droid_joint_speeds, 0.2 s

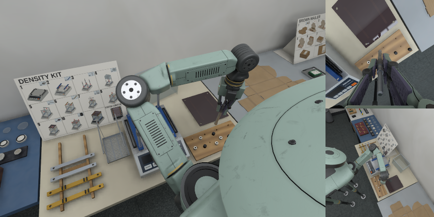R joints -5 113 68 115 60 98 -65, 423 -336 997, 0 -1 -100, -79 -62 0, 14. Torso joints 605. Base. Camera 207 156 1542, 51 -40 -76, -60 -80 1

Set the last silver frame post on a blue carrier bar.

[-0.69, 0.07, -0.26, 0.30, -0.25, -0.01, -1.59, 1.00, -0.001, 0.000, 0.000, 0.00]
